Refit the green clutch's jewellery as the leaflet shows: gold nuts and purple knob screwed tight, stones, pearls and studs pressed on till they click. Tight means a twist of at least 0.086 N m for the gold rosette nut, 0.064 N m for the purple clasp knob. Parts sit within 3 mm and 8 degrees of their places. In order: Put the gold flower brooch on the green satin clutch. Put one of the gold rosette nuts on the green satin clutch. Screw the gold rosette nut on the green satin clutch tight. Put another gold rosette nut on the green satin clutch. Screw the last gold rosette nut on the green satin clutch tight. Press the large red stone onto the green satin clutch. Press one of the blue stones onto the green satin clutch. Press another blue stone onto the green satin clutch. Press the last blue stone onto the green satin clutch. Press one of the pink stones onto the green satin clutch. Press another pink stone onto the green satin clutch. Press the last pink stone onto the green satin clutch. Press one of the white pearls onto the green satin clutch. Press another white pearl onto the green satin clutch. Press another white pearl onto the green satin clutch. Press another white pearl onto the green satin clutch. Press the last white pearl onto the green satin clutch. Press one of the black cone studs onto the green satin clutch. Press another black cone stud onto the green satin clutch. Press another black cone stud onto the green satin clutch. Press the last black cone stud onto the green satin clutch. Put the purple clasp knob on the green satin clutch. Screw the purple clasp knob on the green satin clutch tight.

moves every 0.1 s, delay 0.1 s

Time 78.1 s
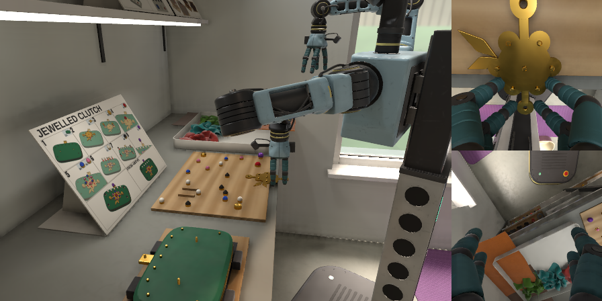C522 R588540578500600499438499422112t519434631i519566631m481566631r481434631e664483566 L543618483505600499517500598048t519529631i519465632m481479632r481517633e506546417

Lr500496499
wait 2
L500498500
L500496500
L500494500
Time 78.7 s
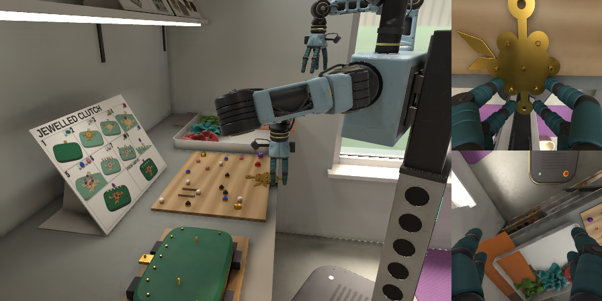C522 R588540578500600499438499422112t519434631i519566631m481566631r481434631e664483566 L543618483505600499517500598047t519528631i519465632m481479632r481516632e506546417

L501492499
L500491499
L497491500
L494491501
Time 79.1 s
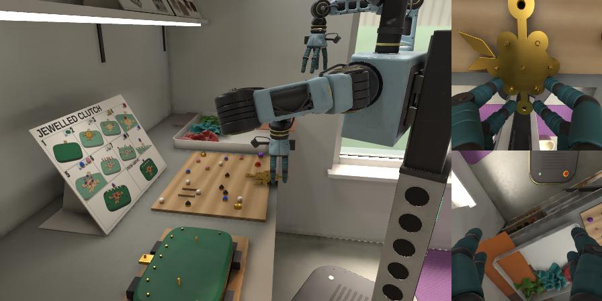C522 R588540578500600499438499422112t519434631i519566631m481566631r481434631e664483566 L543616483505600499517500598047t519528631i519464632m481479632r481516632e506546417

L490492502
L487493502
L485494502
L484495502
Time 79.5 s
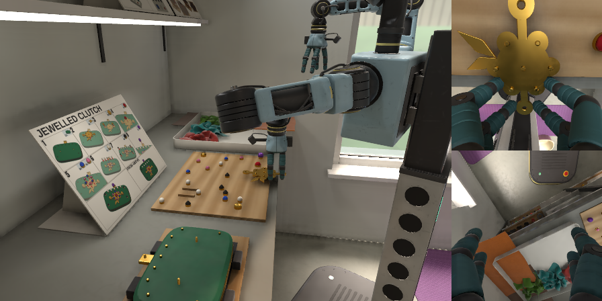C522 R588540578500600499438499422112t519434631i519566631m481566631r481434631e664483566 L540613484505600499517500598047t519528631i519464632m481479632r481516632e506544416

L485496502
L490498501
hold
hold
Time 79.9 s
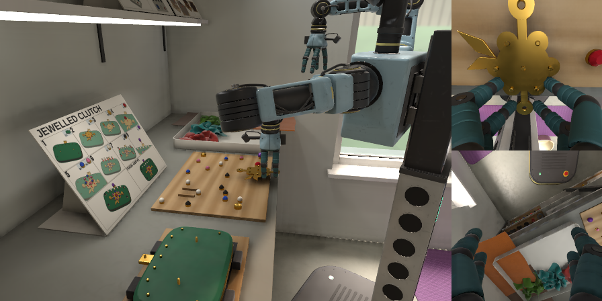C522 R588540578500600499438499422112t519434631i519566631m481566631r481434631e664483566 L535612485505600499518500598047t519528631i519464632m481479632r481516632e506543415

L500499499
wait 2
L500498500500499500500
L500496500
L498493500500497500500
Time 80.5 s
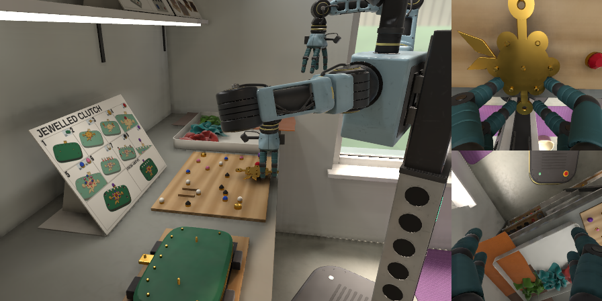C522 R588540578500600499438499422112t519434631i519566631m481566631r481434631e664483566 L534612485505600499517500598047t519528631i519464632m481479632r481516632e506543414

L497490499500496500500
L495488498500495501500
L494486496500494501500
L491486493500493500500
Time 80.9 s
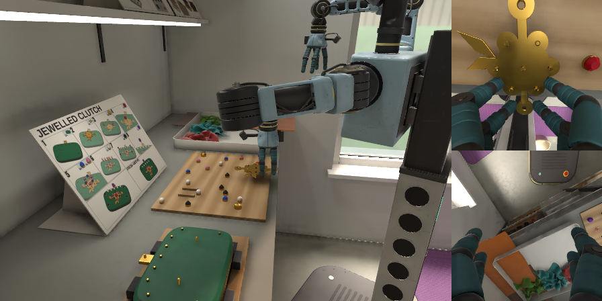C522 R588540578500600499438499422112t519434631i519566631m481566631r481434631e664483566 L533609485505600499513500599047t519528631i519464632m481479632r481516632e506542413

L488486489500492500500
L486486484500490500500
L484487480500489500500
L485489477499489500500
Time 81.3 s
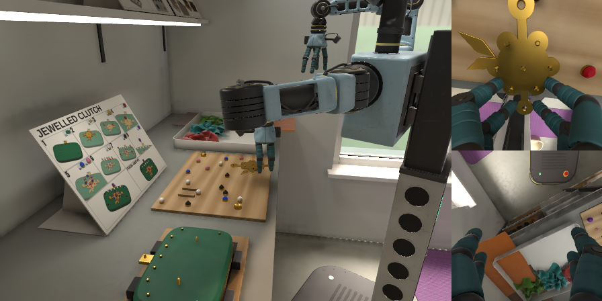C522 R588540578500600499438499422112t519434631i519566631m481566631r481434631e664483566 L530605482505600500505500600047t519528631i519464632m481479632r481516632e508540408

L485491475499489500500
L485492474499489500500
L484493473500488500500
L485494473500488501500
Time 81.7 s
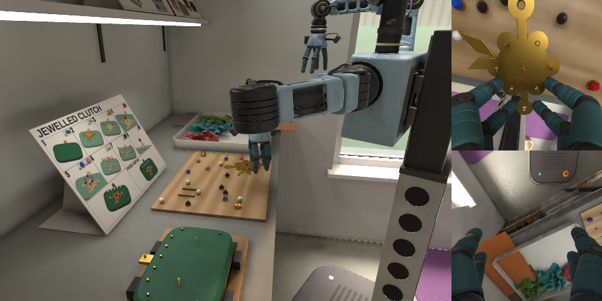C522 R588540578500600499438499422112t519434631i519566631m481566631r481434631e664483566 L524601474505600500492500600047t519528631i519464632m481479632r481516632e514539398

L487496474500489501500
L492497481
L496498489499496500500
hold
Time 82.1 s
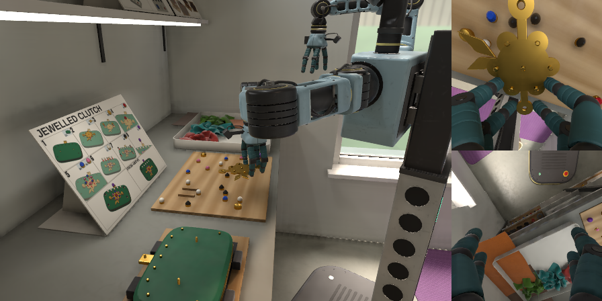C522 R588540577500600499438499422112t519434631i519566631m481566631r481434631e664483566 L520600466505600501480500598047t519528631i519464632m481479632r481516632e521538389

hold
L501500500
hold
L499499495500498500500
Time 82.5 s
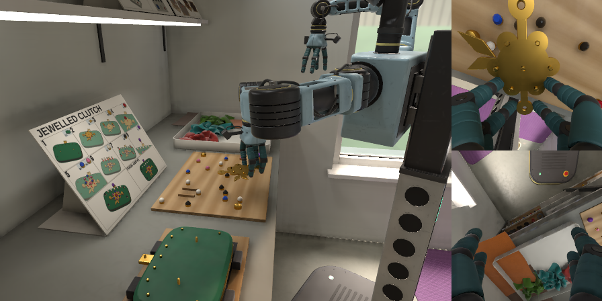C522 R588540578500600499438499422112t519434631i519566631m481566631r481434631e664483566 L519600465505600500479501598047t519528631i519464632m481479632r481516632e521538389

L494498487500495500500
L490497479500491500500
L488497474500489501500e524502479
L488497472500489501500
